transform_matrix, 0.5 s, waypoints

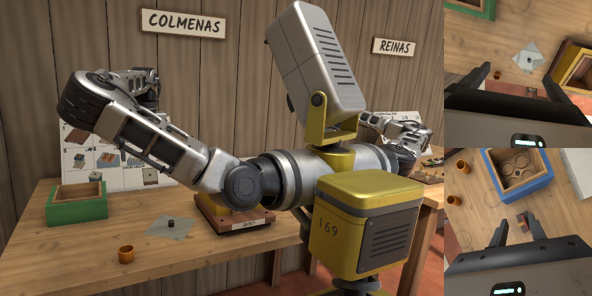R 472 -367 981, 9 46 -88, 98 -20 -1, 42. L 380 341 1062, 0 0 -100, 0 -100 0, 110. Base. Camera -406 457 1292, 88 -39 -25, -40 -92 4
right matrix: 0.181 0.979 0.089 0.472 0.864 -0.201 0.462 -0.367 0.471 -0.006 -0.882 0.981; gripper: 0.042
left matrix: 1.000 0.000 0.000 0.380 0.000 -1.000 0.000 0.341 0.000 0.000 -1.000 1.062; gripper: 0.110
base: 0.000 0.000 0.000

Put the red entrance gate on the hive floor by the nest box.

right matrix: 0.485 0.850 0.206 0.471 0.779 -0.527 0.340 -0.371 0.397 -0.004 -0.918 0.969
base: 0.000 0.000 0.001
